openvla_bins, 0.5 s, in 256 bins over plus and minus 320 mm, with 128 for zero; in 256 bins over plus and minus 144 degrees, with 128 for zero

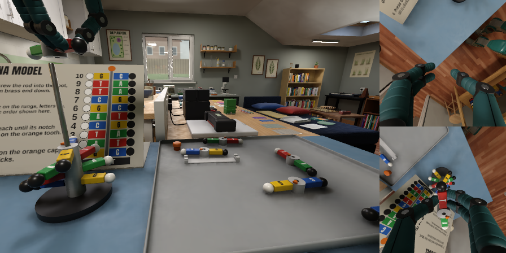R -170 -120 232, -15 95 29, -45 19 -87, 11, tips 0 -15 144, 12 13 146, -12 14 146. L -449 -98 77, 0 97 25, 75 17 -64, 30, tips 0 24 145, 12 -23 147, -12 -23 147. Base. Head -24 15. Camera 216, 0 -97 -26

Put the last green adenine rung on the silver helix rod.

125 132 130 128 128 128 0 128 128 129 128 127 128 128 128 128 128 128 128 128 128 128 60 128 128 128 128 128 128 128 128 128 128 128 128 128 128
